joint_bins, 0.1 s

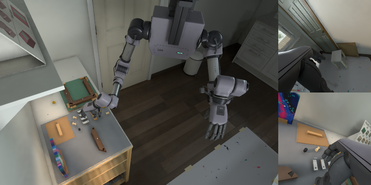R joints -7 16 94 -23 -86 90, 358 -477 99, 0 -3 -100, 6 -100 3, 52, tips 15 13 124, 24 80 125, 5 81 125, -11 40 66, -27 38 59. L joints 35 16 118 -162 115 -172, 520 209 436, 0 0 -100, -100 0 0, 96, tips 15 12 123, 26 -105 124, 5 -106 125, -16 -106 122, -40 -102 103. Torso joints 709. Base. Camera 1019 -109 1142, -68 -4 -73, -14 99 8

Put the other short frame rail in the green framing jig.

133 122 124 123 138 112 139 128 128 128 128 128 128 128 128 128 128 128 128 128 128 128 128 128 128 128 128 128 255 128 128 128 128 128 128 128 128 128 128 128 128 128 128 128 128 128 128 128
